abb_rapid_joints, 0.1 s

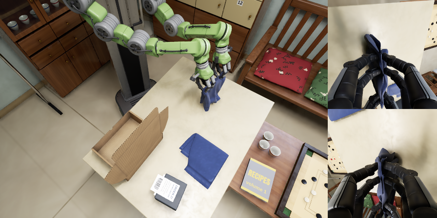R joints -42 33 27 45 141 106 -6, 571 211 163, 30 13 -95, -92 -22 -32, 4, tips 18 -12 146, 18 8 146, -18 10 145, -18 -10 146. L joints 20 -14 64 66 46 -120 -144, 540 338 164, 32 2 -95, 92 23 31, 1, tips 19 4 146, 18 -14 146, -18 -10 145, -18 9 146. Torso joints 745. Base. Camera 1013 -285 995, -46 24 -86, 49 87 -2
T_ROB_R: MoveAbsJ [-42.1,32.9,27.0,45.5,140.5,105.8,-6.2], vmax, fine, tool0;
T_ROB_R: g_MoveTo 4.0;
T_ROB_R: Set_thumb [17.9,-11.7,146.3];
T_ROB_R: Set_index [18.4,8.2,145.8];
T_ROB_R: Set_middle [-18.4,9.9,144.9];
T_ROB_R: Set_ring [-18.4,-10.3,146.5];
T_ROB_L: MoveAbsJ [19.5,-14.4,63.9,65.8,46.0,-120.2,-143.9], vmax, fine, tool0;
T_ROB_L: g_MoveTo 1.5;
T_ROB_L: Set_thumb [18.7,3.9,146.3];
T_ROB_L: Set_index [18.4,-13.6,145.7];
T_ROB_L: Set_middle [-18.4,-9.7,145.3];
T_ROB_L: Set_ring [-18.4,9.0,146.0];
Set_torso [745.3];
Set_base [0.0,0.0,0.0];

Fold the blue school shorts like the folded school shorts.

T_ROB_R: MoveAbsJ [-42.9,28.5,28.5,48.7,139.9,106.1,-5.7], vmax, fine, tool0;
T_ROB_R: g_MoveTo 0.0;
T_ROB_R: Set_thumb [18.3,18.5,127.8];
T_ROB_R: Set_index [18.4,-33.1,115.4];
T_ROB_R: Set_middle [-18.4,-28.6,118.4];
T_ROB_R: Set_ring [-18.4,30.7,116.9];
T_ROB_L: MoveAbsJ [19.6,-18.7,63.5,69.7,44.7,-118.3,-145.3], vmax, fine, tool0;
T_ROB_L: g_MoveTo 0.0;
T_ROB_L: Set_thumb [18.4,-26.1,125.0];
T_ROB_L: Set_index [18.4,27.8,118.9];
T_ROB_L: Set_middle [-18.4,29.6,117.7];
T_ROB_L: Set_ring [-18.4,-30.8,116.6];
Set_base [0.0,0.1,0.0];
